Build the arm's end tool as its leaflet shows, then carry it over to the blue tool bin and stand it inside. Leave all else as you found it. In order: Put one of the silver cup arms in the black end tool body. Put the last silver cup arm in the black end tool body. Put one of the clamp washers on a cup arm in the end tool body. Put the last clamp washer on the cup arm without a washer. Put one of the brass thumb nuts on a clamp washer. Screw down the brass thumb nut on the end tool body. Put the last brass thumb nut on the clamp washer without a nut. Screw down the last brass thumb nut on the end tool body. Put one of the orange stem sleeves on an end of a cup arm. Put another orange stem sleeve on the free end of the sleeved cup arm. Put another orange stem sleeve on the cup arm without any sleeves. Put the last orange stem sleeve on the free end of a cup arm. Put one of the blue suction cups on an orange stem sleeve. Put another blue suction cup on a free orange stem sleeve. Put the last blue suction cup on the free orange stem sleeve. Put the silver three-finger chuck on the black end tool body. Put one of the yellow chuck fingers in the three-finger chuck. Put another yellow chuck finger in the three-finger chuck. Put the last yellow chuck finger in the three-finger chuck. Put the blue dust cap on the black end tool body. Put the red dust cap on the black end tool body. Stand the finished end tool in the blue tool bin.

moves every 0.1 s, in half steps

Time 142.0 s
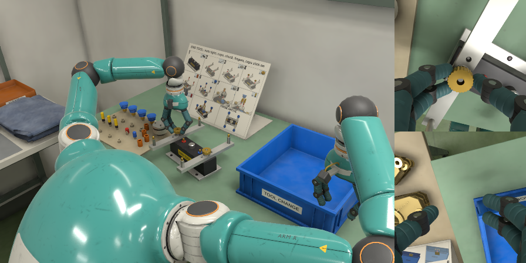C531 R572647408501600500439500579051t500466645i512534647m488534647e560612338 L474669535498600500584502446020t500521645i512484646m488484646e401617541

L502498501502608499500
L504498501501608498500
L502498501499608498500e496500499
L502498499499608498500
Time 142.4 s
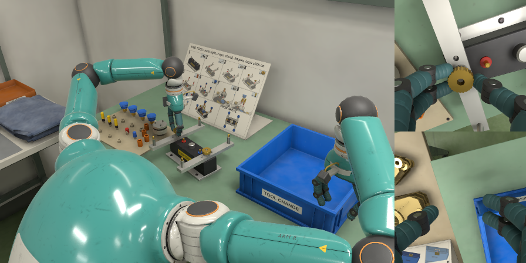C531 R572647408501600500439501579051t500466645i512534647m488534647e560612338 L474669535499600502519502402020t500521645i512484646m488484646e400619541

L504498499500608500500
L502498499500608500500
L502498499499608498500
L501498498498608499500e496500499
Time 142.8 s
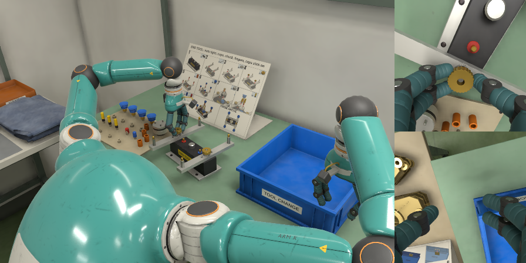C531 R572647408500600500439500579051t500466645i512534647m488534647e560612338 L474669536501600502443502418020t500521645i512484646m488484646e400620542

L501498498500606500500
L501498498500602500500
L501498498500586500500
L501498498500564500500
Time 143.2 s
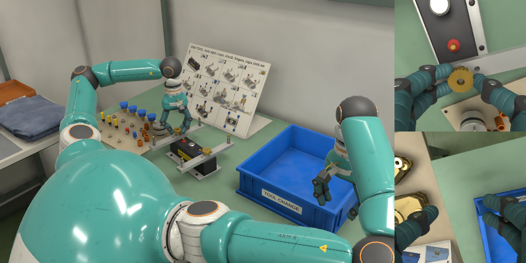C531 R572647408500600500439500579051t500466645i512534647m488534647e560612338 L474669535502600501405502468020t500521645i512484646m488484646e399621542

L499498498500536500500t500485494i500512495m500510497
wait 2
Lt500489496i500509497m500507498
Lt500496499i500503499m500503499
Lt500501500i500499500m500499500
Lt500502500i500498500m500498500
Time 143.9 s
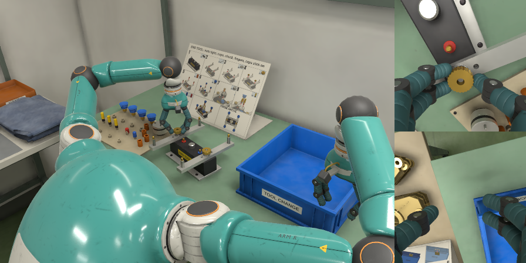C531 R572647408500600500439500579051t500466645i512534647m488534647e560612338 L474669535502600501402502483022t500522645i512483647m488483646e399622542

Lt500503500i500497500m500497500
Lt500504500i500496500m500496500
Lt500505500i500492500m500491500
Lt500502500m500493500
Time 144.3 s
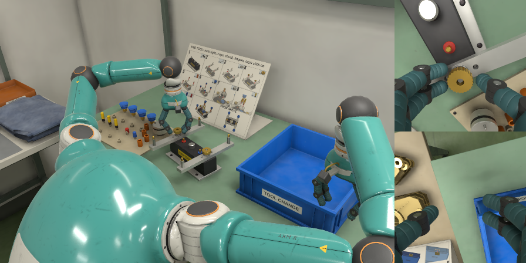C531 R572647408500600500439500579051t500466645i512534647m488534647e560612338 L474669535502600501402502483034t500528645i512476647m488476646e399622542

hold
hold
L500500500500496500500
L500500500500476500500
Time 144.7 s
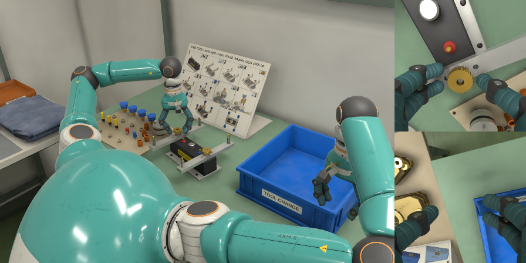C531 R572647408500600500439500579051t500466645i512534647m488534647e560612338 L474669535502600501402502479037t500528645i512473647m488474646e399622542

L500502500500452500500
L499502498500424500500e504494499
L499500498500404500500
L499500498500396500500
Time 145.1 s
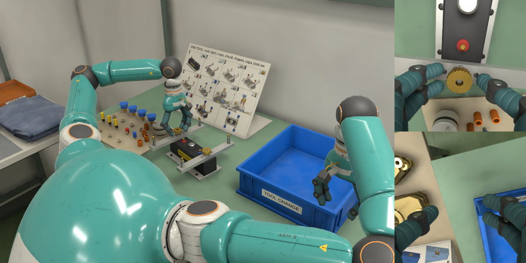C531 R572647408500600500439500579051t500466645i512534647m488534647e560612338 L474669535501600502431502427037t500528645i512473647m488473646e399621542

L502502499498396501500e504492499
L502500499500394500500
L500498500500394500500
L500498500500394500500
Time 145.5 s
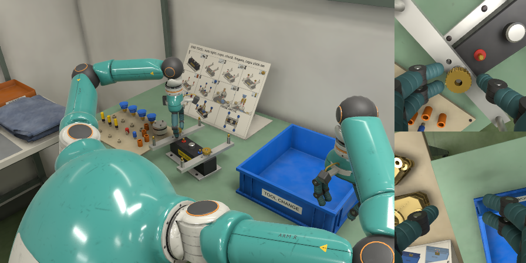C531 R572647408500600500439500579051t500466645i512534647m488534647e560612338 L474669535500600502504502400037t500528645i512473647m488473646e400619542

L502498499500394500500e504492499
L502500499500394500500
L500500500500394500500
L500500500500394500500
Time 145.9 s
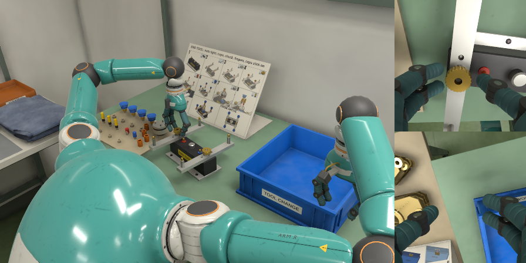C531 R572647408500600500439500579051t500466645i512534647m488534647e560612338 L474669535498600501574502433037t500528645i512473647m488473646e401618541

L501500502500396500500e501490498
L501500502500396500500
L501500502500394500500
L501500502500394500500
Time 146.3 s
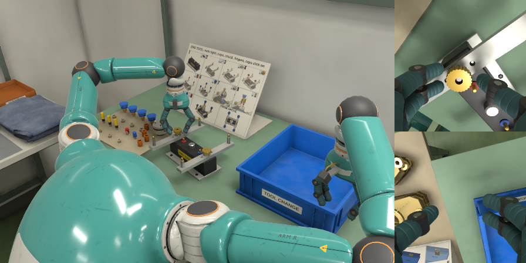C531 R572647408500600500439500579051t500466645i512534647m488534647e560612338 L474669535498600500600502506037t500528645i512473647m488473646e401617541

L498500501500394500500
L498500501500394500500e497490497
L498500501500394500500
L499498502500394500500
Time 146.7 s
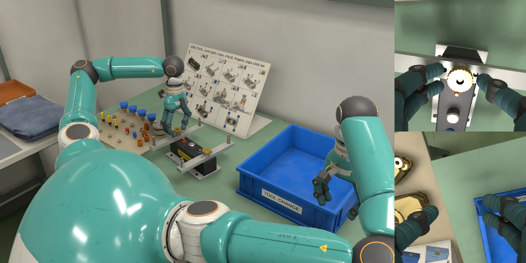C531 R572647408500600500439500579051t500466645i512534647m488534647e560612338 L474669535499600498565502576037t500527645i512473647m488473646e400616541

L498500501500396500500
L500500500500396500500e495492497
L500498500500394500500
L498498501500394500500
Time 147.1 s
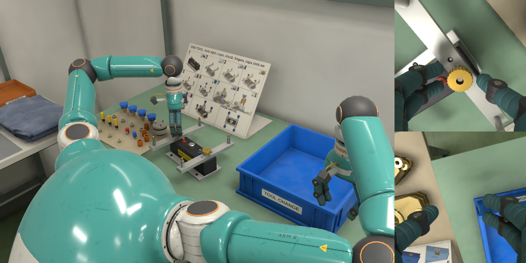C531 R572647408500600500439500579051t500466645i512534647m488534647e560612338 L474669535501600498492502600037t500528645i512473647m488473646e399614540

L498500501500394500500
L500500500500396500500e499490496
L500500500500400500500
L498498501500414500500
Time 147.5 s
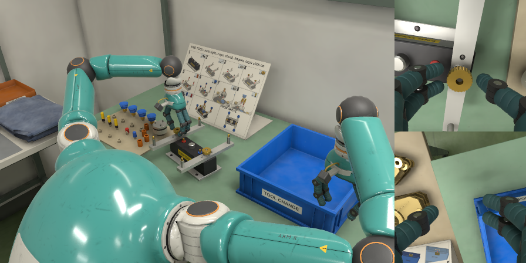C531 R572647408500600500439500579051t500466645i512534647m488534647e560612338 L474669535501600499425502567037t500528645i512473647m488473646e398613540

L498500501500436500500
L498502501500466500500
L500500500500488500500
hold
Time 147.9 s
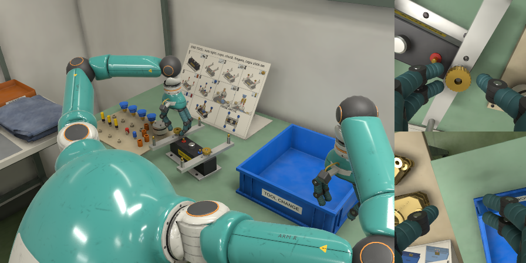C531 R572647408500600500439500579051t500466645i512534647m488534647e560612338 L473669536502600500412502548037t500528645i512473647m488473646e398613539

hold
Lt500496500i500504500m500504500
Li500505500m500505500
Lt500496500i500505500
Lt500496500i500505500m500505500
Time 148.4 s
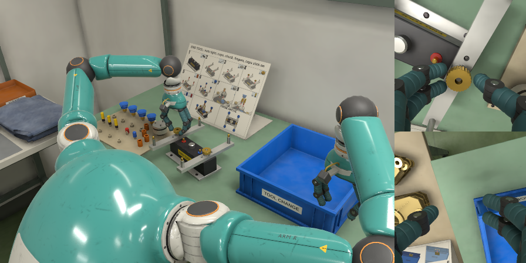C531 R572647408500600500439500579051t500466645i512534647m488534647e560612338 L473669536502600500412502548029t500524645i512478647m488478646e398613539

Lt500496500i500505500m500505500
Lt500496500i500505500m500505500
Lt500500501i500501500m500501500
Lt500494498i500505498m500504498
Lt500488495i500509496m500509496
Lt500484493i500512495m500512495
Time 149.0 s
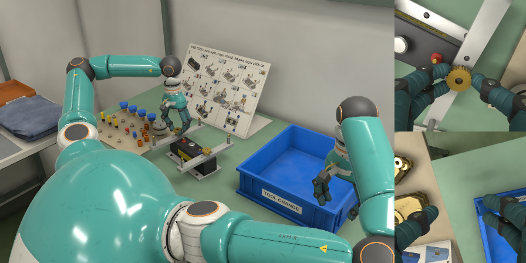C531 R572647408500600500439500579051t500466645i512534647m488534647e560612338 L473669535502600500412502548021t500520645i512481646m488481646e398613539

L500500500500504500500i500512496m500511496
L500500500500524500500i500512496
L500500500500550500500m500511497
L501500502500576500500
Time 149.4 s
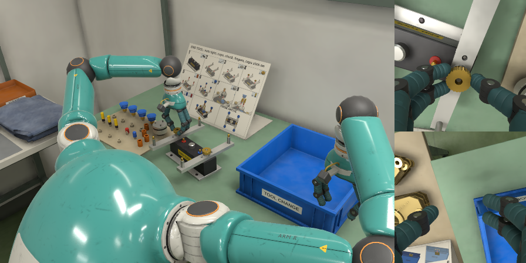C531 R572647408500600500439500579051t500466645i512534647m488534647e560612338 L473669536502600499423502564020t500519645i512481646m488482646e398613540

L502500501500596500500e504500501
L502502501500604500500
L502502499500606500500
L504500499500606500500
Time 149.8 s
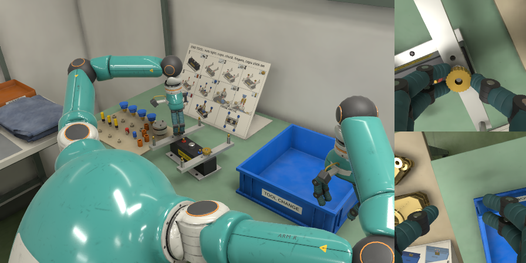C531 R572647408500600500439500579051t500466645i512534647m488534647e560612338 L474669536501600498478502597020t500519645i512481646m488482646e399614540

L504500499500606500500
L504500499500606500500e509502502
L503500497500606500500
L503500497500606500500
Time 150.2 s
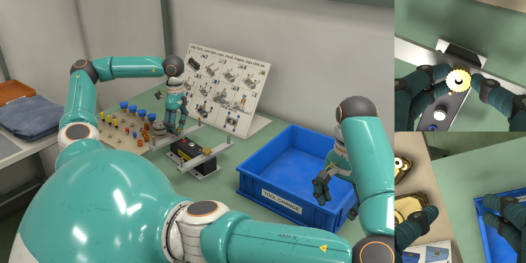C531 R572647408500600500439500579051t500466645i512534647m488534647e560612338 L474669536499600498562502579020t500519645i512482646m488482646e400616541

L503498497500606500500
L505498497500606500500e504500501
L505498495499606498500
L503498495499606498500
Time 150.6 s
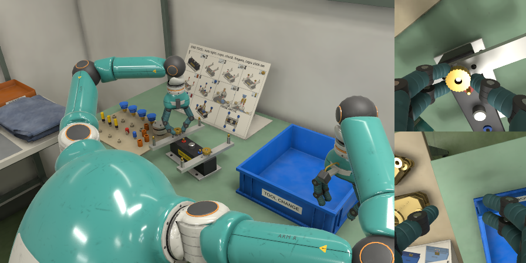C531 R572647408501600500439501579051t500466645i512534647m488534647e560612338 L474669535498600499599502511020t500519644i512481646m488482646e401617541

L503500495499606498500
L501500496502606499500
L501500496502608499500e500500500
L499500496500608500500
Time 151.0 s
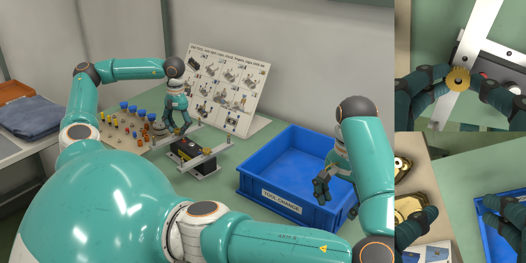C531 R572647408501600500439500579051t500466645i512534647m488534647e560612338 L474669535498600502577503436020t500519644i512481646m488481646e401618541

L499500496498606499500
L499500496498606501500
L499500498500606500500
L499502498500606500500e494502500
